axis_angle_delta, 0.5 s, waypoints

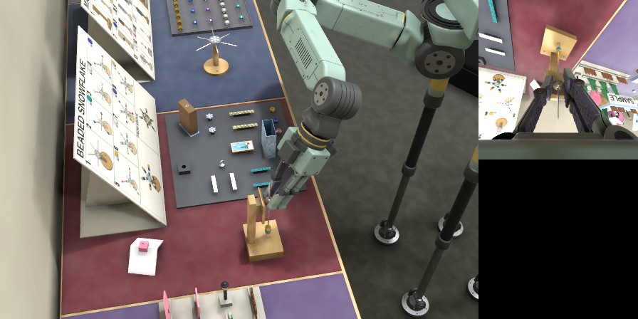R 683 304 151, 47 17 -87, -34 94 0, 18. Base. Camera 878 1019 1110, -11 -65 -75, -98 17 0

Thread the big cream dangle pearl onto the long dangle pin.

position: 0.0 0.0 -7.4; rotation: -0.11 0.96 0.24 0.2; gripper: 1.6
base: 0.0 0.0 0.0
